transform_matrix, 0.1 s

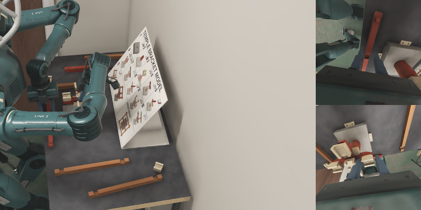R 356 -53 1000, -30 0 -95, -1 -100 0, 42. L 228 29 893, 10 -11 -99, 99 -4 10, 34. Base. Camera 233 -1152 2200, 24 64 -73, 96 -24 11
right matrix: 0.953 -0.007 -0.304 0.356 -0.007 -1.000 -0.001 -0.053 -0.304 0.003 -0.953 1.000; gripper: 0.042
left matrix: 0.050 0.994 0.096 0.228 0.994 -0.039 -0.106 0.029 -0.102 0.100 -0.990 0.893; gripper: 0.034
base: 0.000 0.000 0.000

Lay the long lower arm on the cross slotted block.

right matrix: 0.953 -0.006 -0.303 0.356 -0.007 -1.000 -0.002 -0.053 -0.303 0.004 -0.953 1.003
left matrix: 0.050 0.994 0.097 0.228 0.993 -0.039 -0.107 0.029 -0.102 0.101 -0.990 0.875
